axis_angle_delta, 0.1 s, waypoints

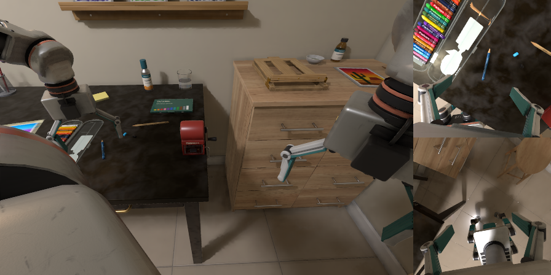R 495 13 171, 0 0 -100, 0 -100 0, 144. L 308 599 67, 0 0 -100, 93 -36 0, 144. Camera 245 57 448, 56 51 -65, 68 -73 0

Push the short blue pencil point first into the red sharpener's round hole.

right position: 0.0 0.0 -0.1; rotation: 0.12 0.67 -0.73 0.1; gripper: 14.4
left position: 0.1 0.1 -0.7; rotation: 0.16 -0.66 -0.74 0.4; gripper: 10.4
